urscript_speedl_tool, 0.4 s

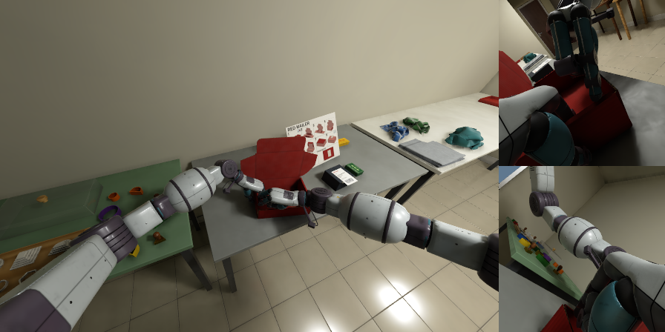R 57 638 453, -62 73 29, -75 -66 6, 0, tips 30 55 100, 26 59 154, 8 55 93. L 30 705 519, 8 100 1, -99 8 -7, 6, tips 21 -47 153, 28 -73 156, 5 -72 157. Base. Head 0 42. Camera 1516, 0 67 74, 100 0 0

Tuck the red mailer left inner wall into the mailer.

speedl(in_tool([-0.011, 0.011, -0.066, 0.01, 0.00, 0.00]), a=5) # right
rq_move(255) # right
set_thumb([0.000, 0.000, 0.000]) # right
set_index([-0.003, 0.008, 0.002]) # right
set_middle([0.000, 0.000, 0.000]) # right
speedl(in_tool([-0.001, -0.003, -0.031, 0.00, 0.00, 0.00]), a=5) # left
rq_move(234) # left
set_thumb([0.001, 0.009, 0.000]) # left
set_index([0.001, -0.011, -0.001]) # left
set_middle([0.000, -0.012, -0.001]) # left
set_base([0.000, 0.000, 0.000])
set_head([0.00, 0.00])
